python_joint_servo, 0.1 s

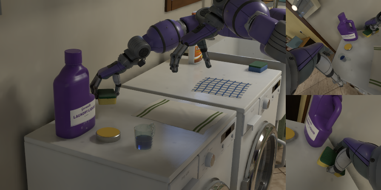R joints -55 134 62 60 86 -30 27, 714 -375 922, 14 -1 -99, 99 -6 14, 51, tips 15 12 125, 21 79 125, 4 78 125, -13 75 122. L joints 135 14 -81 100 -109 97 -97, 506 -55 1119, 0 0 -100, -100 0 0, 96, tips 15 12 123, 21 -106 124, 4 -106 125, -13 -107 122. Torso joints 402. Camera 1045 1272 1545, -26 -90 -35, -96 27 1
right.servo_j([-0.959, 2.332, 1.087, 1.043, 1.507, -0.525, 0.466])
right.gripper.move(0.051)
right.move_thumb(0.015, 0.012, 0.125)
right.move_index(0.021, 0.079, 0.125)
right.move_middle(0.004, 0.078, 0.125)
right.move_ring(-0.013, 0.075, 0.122)
left.servo_j([2.358, 0.250, -1.416, 1.743, -1.900, 1.688, -1.693])
left.gripper.move(0.096)
left.move_thumb(0.015, 0.012, 0.123)
left.move_index(0.021, -0.106, 0.124)
left.move_middle(0.004, -0.106, 0.125)
left.move_ring(-0.013, -0.107, 0.122)
torso.move(0.402)

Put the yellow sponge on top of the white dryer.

right.servo_j([-0.932, 2.257, 1.068, 1.125, 1.477, -0.517, 0.480])
right.gripper.move(0.036)
right.move_thumb(0.015, 0.017, 0.124)
right.move_index(0.021, 0.077, 0.125)
right.move_middle(0.004, 0.077, 0.124)
right.move_ring(-0.013, 0.073, 0.122)
left.servo_j([2.359, 0.249, -1.416, 1.744, -1.900, 1.689, -1.691])
